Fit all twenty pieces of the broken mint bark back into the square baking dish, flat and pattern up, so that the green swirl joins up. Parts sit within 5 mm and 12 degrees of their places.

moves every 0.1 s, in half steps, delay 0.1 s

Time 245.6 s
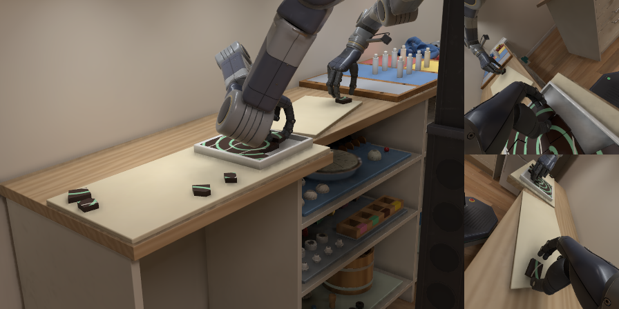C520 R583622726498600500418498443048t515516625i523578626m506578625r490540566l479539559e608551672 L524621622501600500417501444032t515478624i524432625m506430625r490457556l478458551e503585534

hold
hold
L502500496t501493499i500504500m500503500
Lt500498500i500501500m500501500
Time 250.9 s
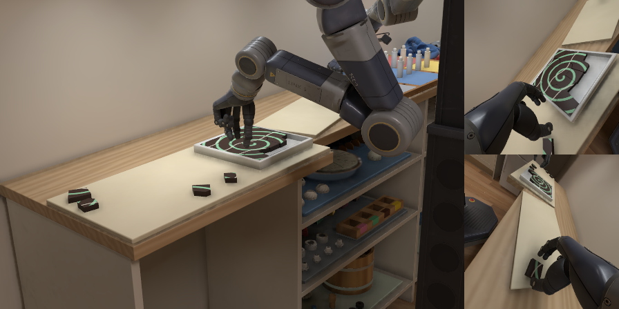C520 R583622726498600500418498443048t515516625i523578626m506578625r490540566l479539559e608550673 L500611585500600501545501411045t515484624i524424625m506423625r490460566l479461559e570587522

L493500485500486500500e495502478
L484500475501474502500e512494490
L481500469500468500500
L484500469500466500500
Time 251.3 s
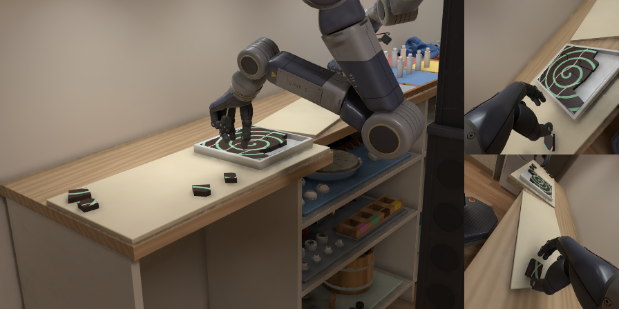C520 R583622726498600500418498443048t515516625i523578626m506578625r490540566l479539559e608550673 L497611581500600502559501419045t515483624i524424625m506424625r490460566l479461559e572587519

L483500467500468500500e515492490
L481500466500468500500e509494489
L481500466500466500500e509494492
L481502466500466500500e508496491
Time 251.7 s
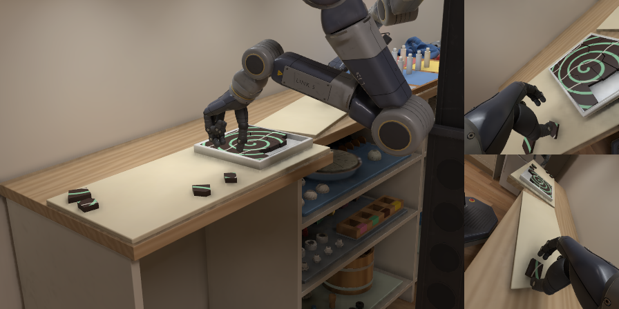C520 R583622726498600500418498443048t515516625i523578626m506578625r490540566l479539559e608550673 L493611575500600502578501437045t515483624i524424625m506424625r490460566l479461559e575585518

L483502467500468500500e506496495
L483504467498468501500e503498497
L481502469498468501500e498502494
L481502469500466500500e496502498
